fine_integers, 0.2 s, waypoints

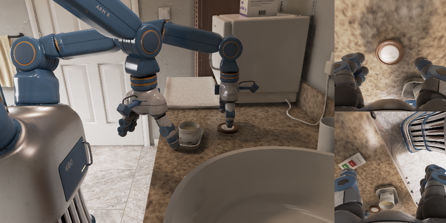R 438 -113 120, 0 0 -100, -87 50 0, 115, tips 0 -72 115, 15 71 117, -15 70 117. L 670 137 58, 2 0 -100, -7 -100 0, 86, tips 0 55 116, 15 -54 118, -15 -54 117. Camera 534 -662 408, -8 92 -39, 100 6 -5
43834,-11261,12016,15683,-27220,36,11460,0,-7203,11548,1548,7073,11739,-1504,7022,11718,66984,13711,5843,-31353,1120,-241,8616,0,5501,11612,1535,-5370,11768,-1480,-5379,11748

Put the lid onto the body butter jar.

43831,-11261,12014,15683,-27219,36,11460,0,-7214,11546,1556,7083,11732,-1567,7070,11754,66953,13774,5591,-31354,1121,-238,7783,0,5101,11612,1535,-4970,11769,-1480,-4879,11748
